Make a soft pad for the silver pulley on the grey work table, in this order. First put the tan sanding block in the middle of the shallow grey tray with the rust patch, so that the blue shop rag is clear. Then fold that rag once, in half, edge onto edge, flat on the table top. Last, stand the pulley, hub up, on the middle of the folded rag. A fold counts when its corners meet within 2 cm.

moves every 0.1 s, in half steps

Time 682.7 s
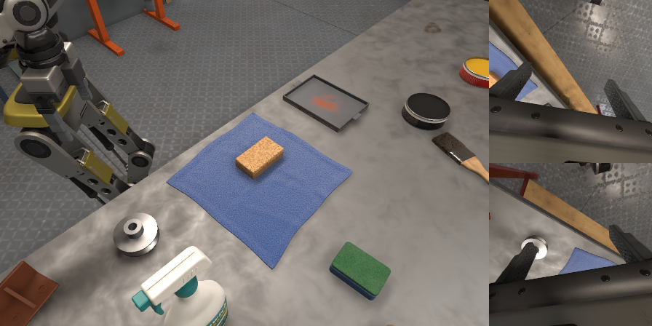C550 R414608370500600500501500600110e360568325 L443587454500600500501500600110e433544524

hold
R500504500 L500504500
R500514500e500514500 L500514500e500514500
R500528500e500532500 L500530500e500530500
R500542500e500540500 L500542500e500542500
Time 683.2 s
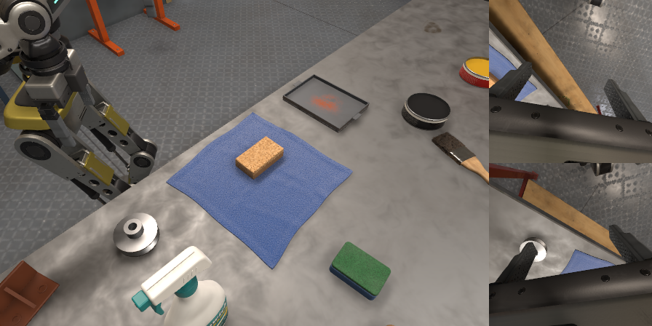C550 R414613370500600500501500600110e360571325 L443592454500600500501500600110e433547524

R500550500e497540501 L500550500e502546501
R500550500e497540501 L500550500e502546501
R500546500e497540501 L500546500e502544501
R500542500e497540501 L500542500e500540500
R500540500e500540500 L500540500e500540500
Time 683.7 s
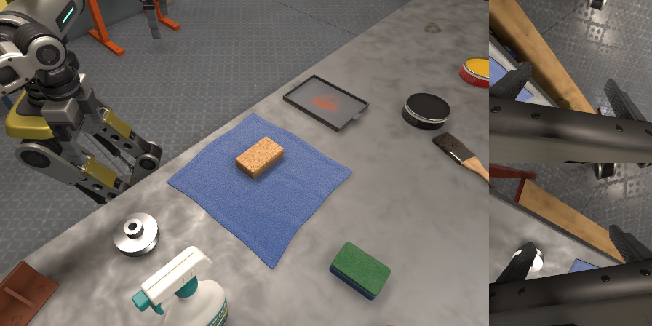C550 R414625370500600500501500600110e359582325 L443604454500600500501500600110e433559524

R500538500e500540500 L500538500e500540500
R500538500e500542500 L500536500e500540500
R500540500e500542500 L500540500e500540500
R500540500e500542500 L500540500e500538500
R500538500e500540500 L500538500e500538500
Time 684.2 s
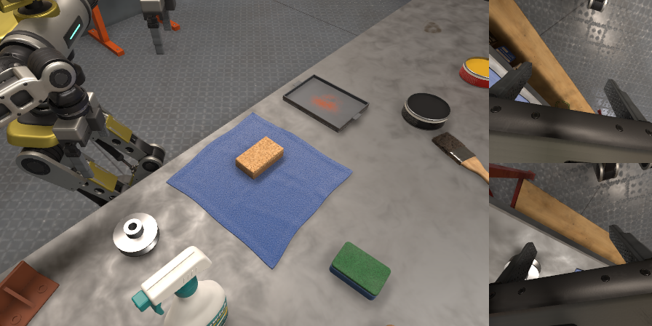C550 R414637370500600500501500600110e359593325 L443616454500600500501500600110e433570524

R500534500e503540499 L500532500e498536499
R500524500e505540498 L500524500e496532498
Re505524498
hold
hold
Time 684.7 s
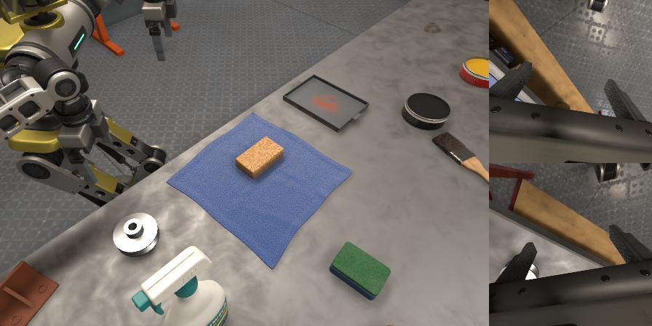C550 R414640370500600500501500600110e360601325 L443620454500600500501500600110e433576524

hold
hold
R515502501505512503500
R533502502515526506500
R553502504523542508500
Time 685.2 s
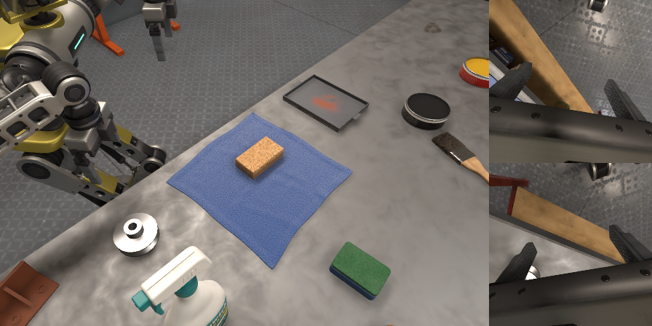C550 R419641370497600508514493599110e363603324 L443620454500600500501500600110e433576524

R568502505528554511496
R579502506532562513500
R583500507532564513500
R586500506532564513500
R586500506534564512496
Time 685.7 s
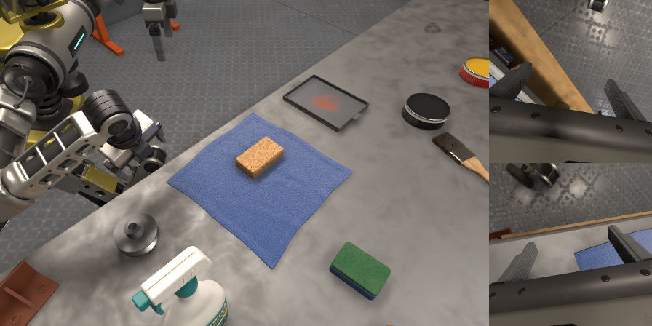C550 R438641372498593536563474573106e381620324 L443620454500600500501500600110e433576524

R587500504534566512500
R588498505532566513500
R591496504532566513500
R590496502533566511497
R591498500533566511500
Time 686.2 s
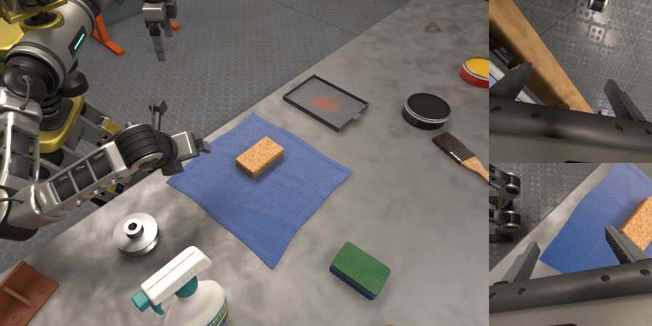C550 R465640373519577561596471506099e390628327 L443620454500600500501500600110e433576524

R591498500533566511500
R592496498533566511500
R591496495533566511497
R590496494533562511500
R583496495529558509500
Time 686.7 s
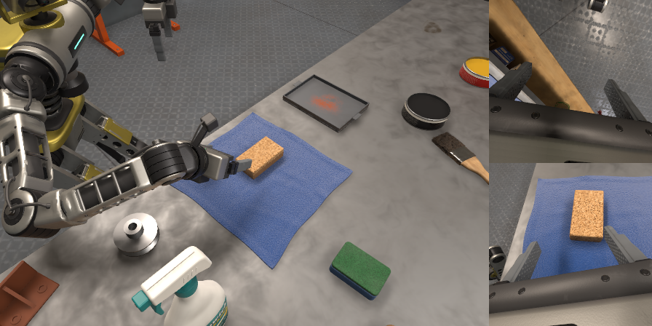C550 R487640373545563563585489449096e396633331 L443620454500600500501500600110e433576524

R564496496522546505500
R543496496514532503500
R523498496508518502500
hold
hold
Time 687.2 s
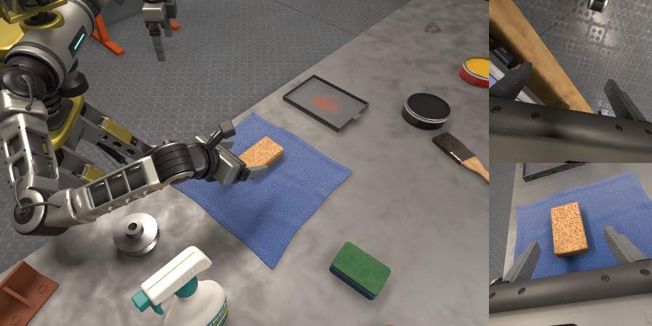C550 R498640372559558557569501428096e399635333 L443620454500600500501500600110e433576524

hold
Re495484493
Re491472488
Re489468487
Re491466488
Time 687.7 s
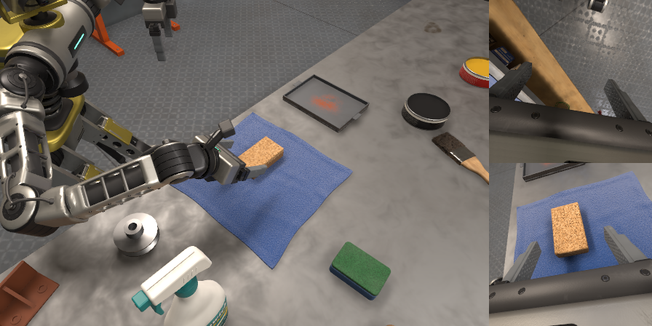C550 R498640372559558557569500428096e397630331 L443620454500600500501500600110e433576524

R500500500e490470490
Re493470492
Re490470492
Re494474494
Re496476495
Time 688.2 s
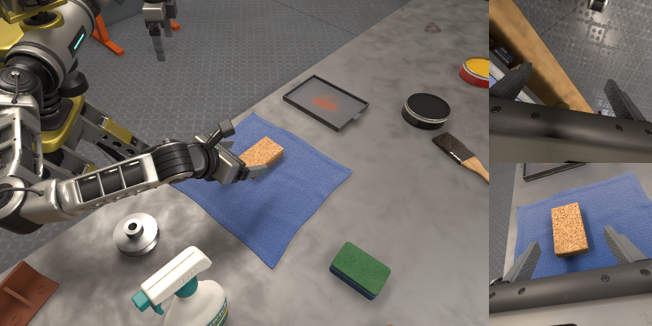C550 R498640372559558557570500428096e396622328 L443620454500600500501500600110e433576524

Re497476496
Re497476496
Re499476497
Re495480497
hold
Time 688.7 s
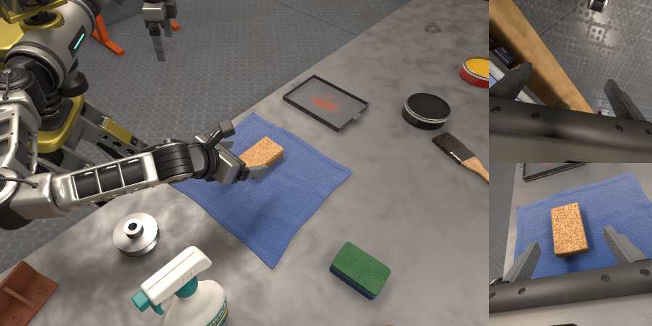C550 R498639372559557557569500428096e395616328 L443620454500600500501500600110e433576524

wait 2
R500500500
hold
R502502501500500500497
R506510510
R514522521500498500500
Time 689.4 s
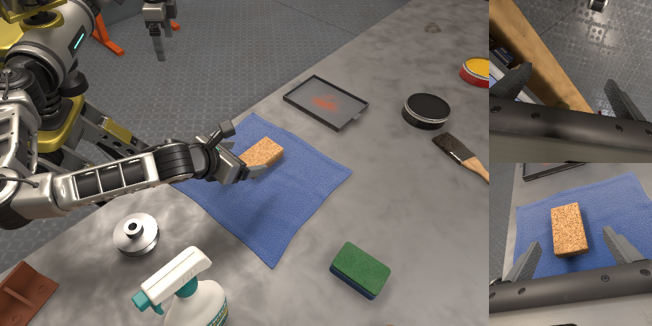C550 R498640373559558557570500428093e395616328 L443620454500600500501500600110e433576524

R517536527
R518548526500498500497
R514548517
R507540508
R501522503
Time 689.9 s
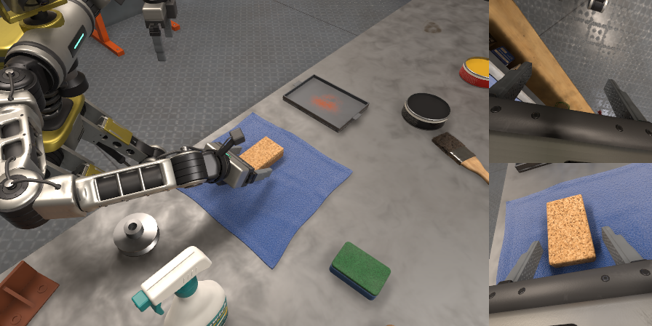C550 R502652378558558558571500429090e400619330 L443620454500600500501500600110e433576524

hold
hold
R500500500500500500493
hold
hold
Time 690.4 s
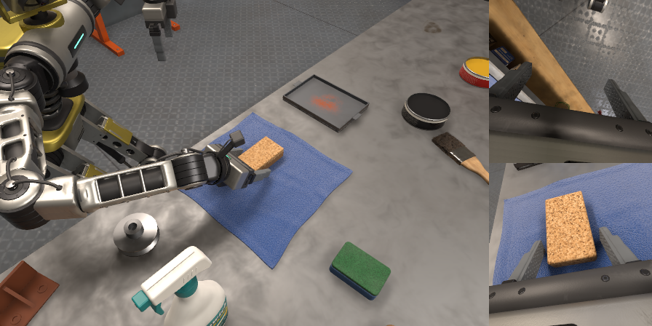C550 R502652378558557558571500429083e400620330 L443620454500600500501500600110e433576524

R500500500500500500493
hold
R500500500500500500493
hold
R500500500500500500493
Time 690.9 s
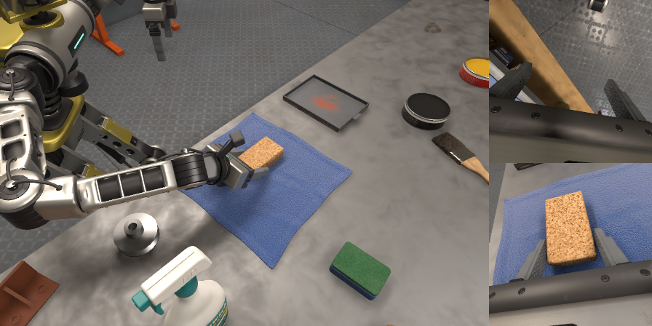C550 R502652378558557558571500429062e400620330 L443620454500600500501500600110e433576524

hold
R500500500498500499493
hold
R500500500500500500493
R500498500502500501504
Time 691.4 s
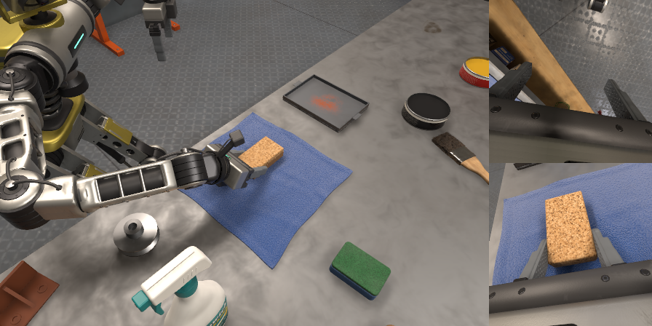C550 R502652378558557558571500429061e400620330 L443620454500600500501500600110e433576524

R500482500
R500464500
R500454500e501480498
R500456500
R501472498
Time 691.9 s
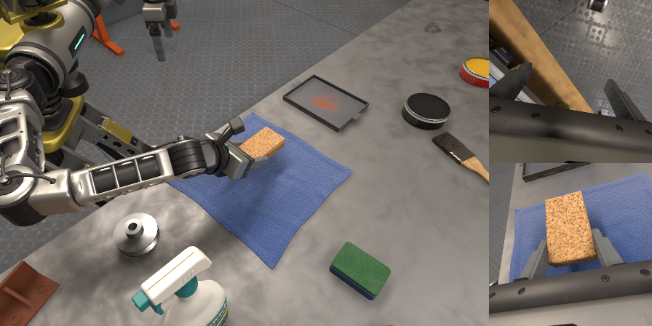C550 R502643378558557558571500429061e400616330 L443620454500600500501500600110e433577524

R501490498
R500498500
hold
R501498503
R513492514500506500500
R527484531500512500500
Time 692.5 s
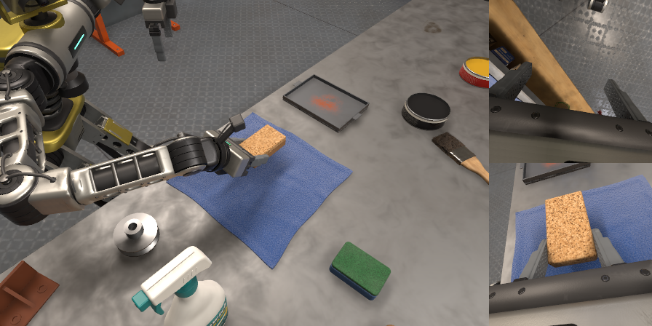C550 R503642379559557557569500428061e401616330 L443620453500600500501500600110e433576524

R544480554498516499500
R559480571499522497500
R569486583501524498500
R574492586500524500500
R574498586500526500500
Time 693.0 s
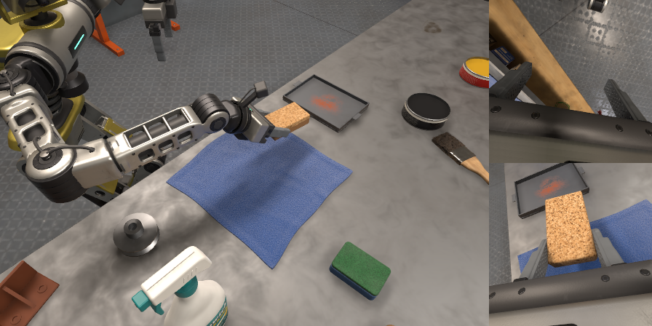C550 R519638398569558545555500416061e417611341 L443620453500600500501500600110e433576524

R573500588501526498500
R573500588501526498500e575476591
R573500588500526500500e570480602
R574500586498526499500
R572504585500526500500
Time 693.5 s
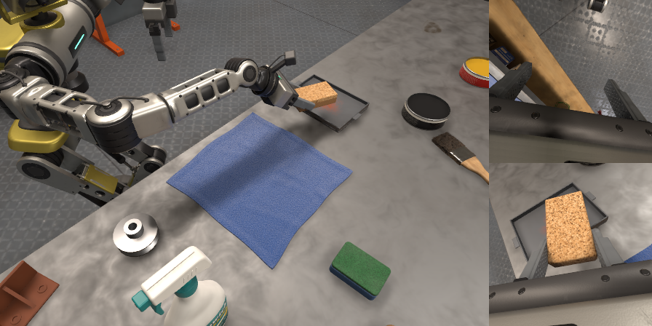C550 R539638422577557527533500406061e437607367 L443620454500600500501500600110e433576524

R562518575501522498500
R550530559499516497500
R533546536498510499500
R518554521500504500500
R510550508
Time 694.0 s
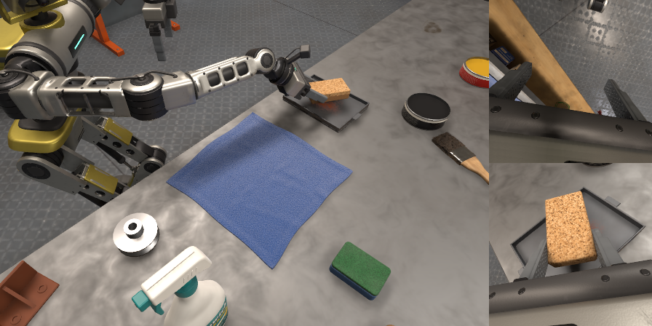C550 R550647437580557517521500402061e444612391 L443620454500600500501500600110e433576524

R504538502
R500520500
hold
R500502500
hold
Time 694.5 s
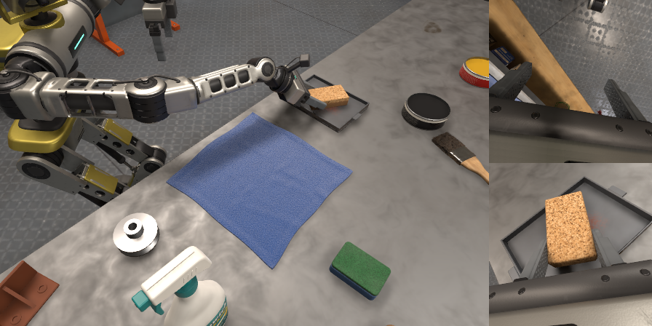C550 R551652437580557517521500402061e444615392 L443620454500600500501500600110e433576524

R500500500500500500523
hold
hold
hold
R498498499
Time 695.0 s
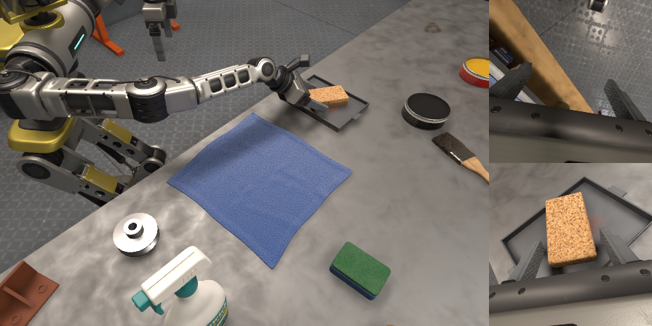C550 R551652437580557517521500402084e444615392 L443620454500600500501500600110e433576524

R495482497
R489462494
R479446480501504503497
R471440461502510505493
R465448431502518508500
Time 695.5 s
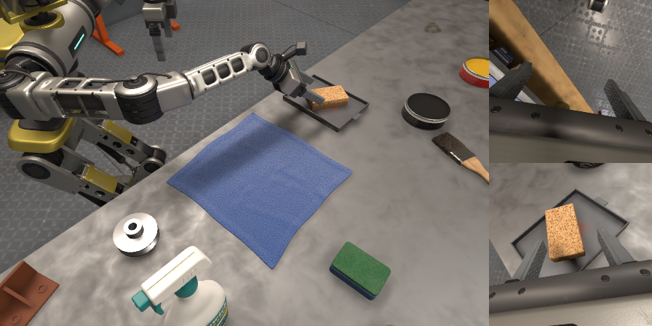C550 R545640431580559513516501401077e442608384 L443620454500600500501500600110e433576524

R459460409503522511494
R459472396504526514500e471468427
R462480390505528516496e470468438
R463488389503526515500e469480440
R465496385504524514496
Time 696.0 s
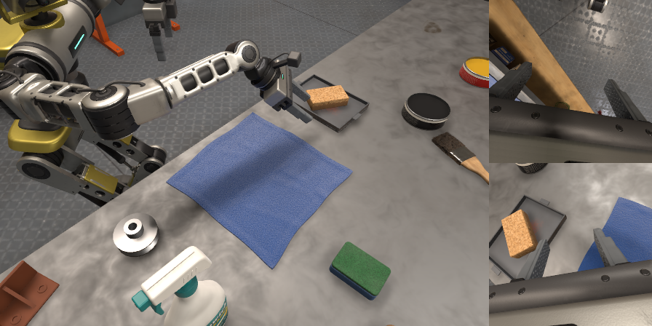C550 R535633402573568497492504400063e435600365 L443620454500600500501500600110e433577524

R469502385505524512500
R470506388502524513495
R470506388502524513500
R468506387502526513495
R469508385502526513500
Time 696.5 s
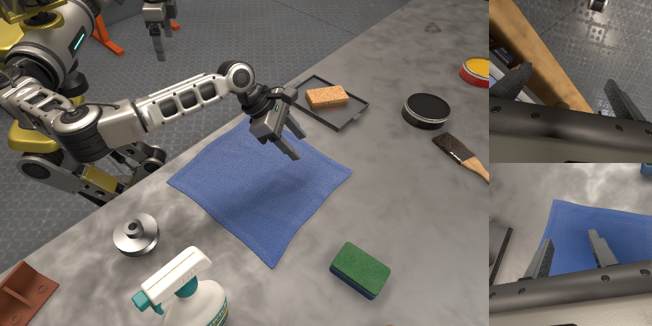C550 R526635371563576483468505405053e427601352 L443620454500600500501500600110e433576524

R470508388504524514496
R470506388504524514500
R468506387502526513495e483496481
R468506387502526513500e481494485
R468506387503526511496
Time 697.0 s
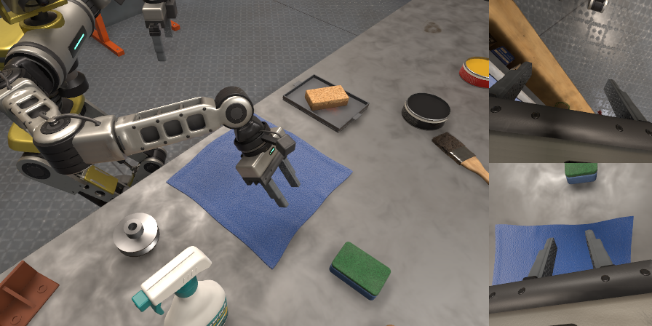C550 R518637340548583473447503415040e421601346 L443620454500600500501500600110e433576524

R470506392503524511500
R471506402503522511500
R479504422501518510500
R484502446501512507500
R492502473500506504500
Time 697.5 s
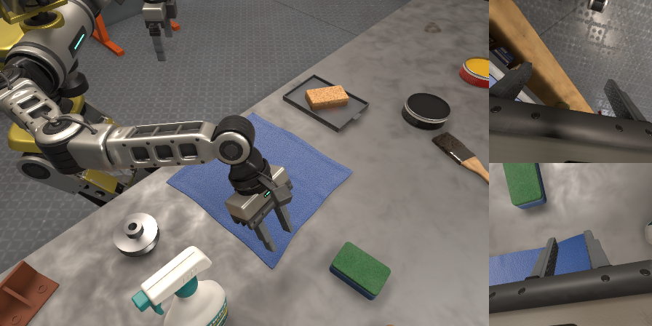C550 R512638318536588468433500425040e421601346 L443620454500600500501500600110e433576524

R498500492500502500497
R500500500
hold
hold
hold
R502518501499498502500
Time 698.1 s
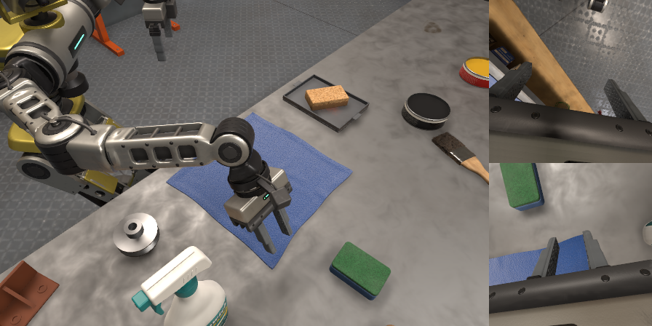C550 R512638318536587468433500425037e421601346 L443620454500600500501500600110e433576524

R502538501499494502500
R501554503500490500500
R499560502501490498500
R501554503500492500500
R501542503500494500500
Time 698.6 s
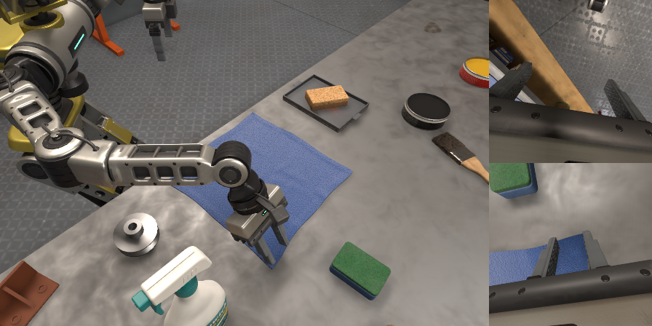C550 R512651318538588470439500421037e419607343 L443620454500600500501500600110e433576524

R501530503500496500500
R498522499
R498512499
hold
hold
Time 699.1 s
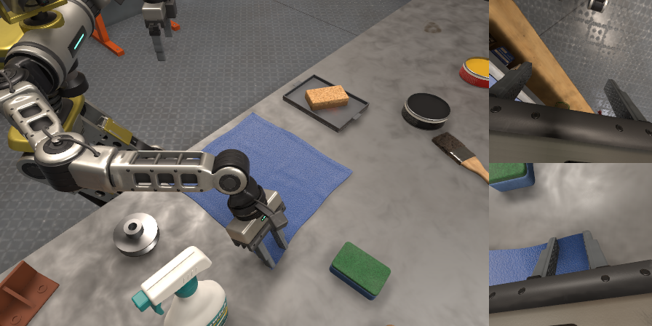C550 R512655319539587471440500420037e419609342 L443620454500600500501500600110e433576524

R498510499501500503490
R498510499501500503490
R499510497499500502490
R499510497499500502490
R499510497501500503490
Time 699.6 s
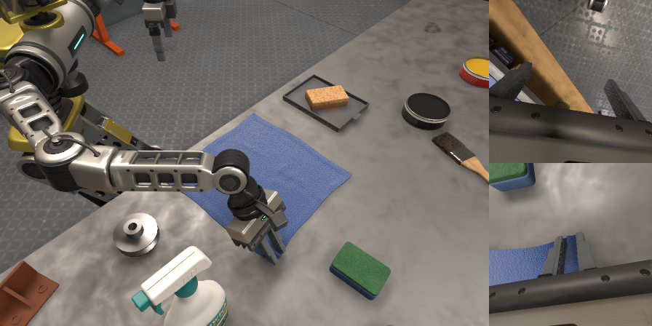C550 R512655319539587471440500420017e419609342 L443620454500600500501500600110e433576524

R499510497501500503491
R499510497499500502495
R499510497499500502495
hold
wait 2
R499510497502502501490
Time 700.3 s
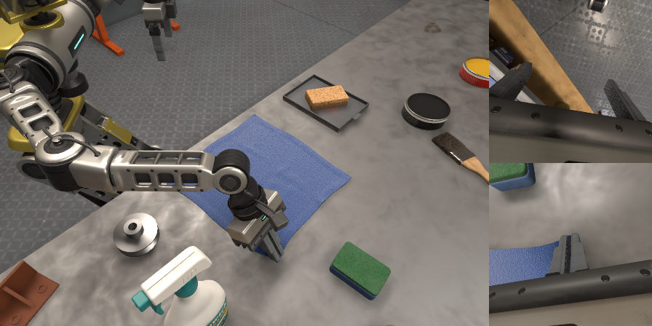C550 R512655319539587471441500420004e419609342 L443620454500600500501500600110e433576524

hold
R499510497499500502500
hold
hold
R489488508501500503500
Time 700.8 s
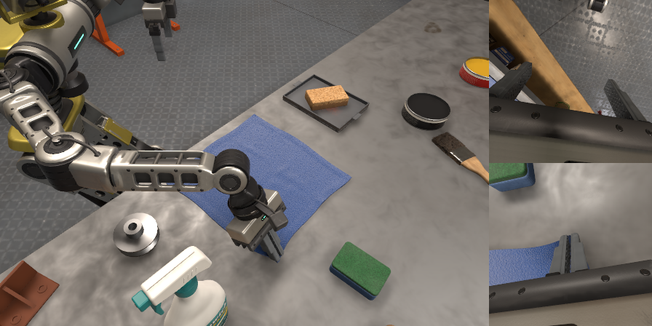C550 R512655319539587471440500420004e419609342 L443620454500600500501500600110e433576524

R477464517
R465444531502500501500
R453434540503500504500
R447434546
R445436550503500504500
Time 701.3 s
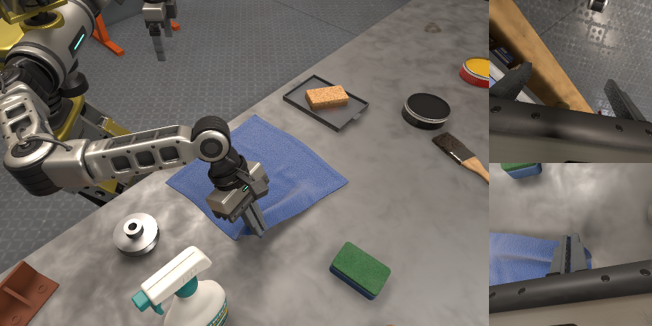C550 R503643326538588471440500420004e410603336 L443620454500600500501500600110e433576524

R443440551503500504500e466476484
R440448551503500504500
R434472558503500504500
R431500560503500504500
R435530556504500505500
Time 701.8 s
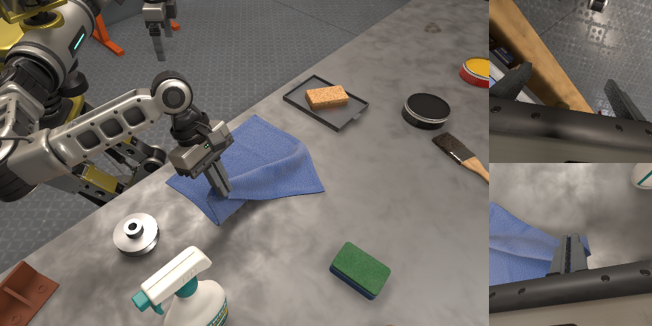C550 R487631341536589473440500420004e400601331 L443620454500600500501500600110e433576524

R440554551
R445566547503498504500
R449566543503498504500
R457556538503500504500
R467544532
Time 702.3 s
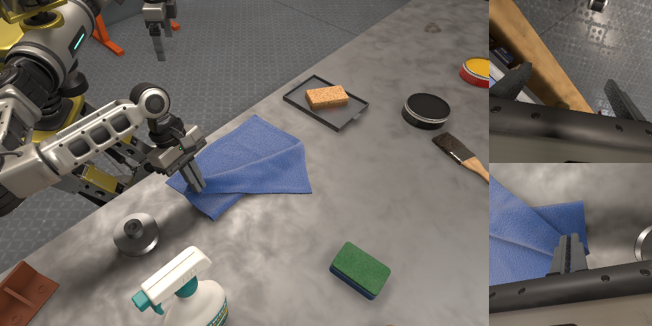C550 R471647355534591475441500420004e393607328 L443620454500600500501500600110e433576524

R472534526
R475528521
R485518510
R496506503499500502531
hold
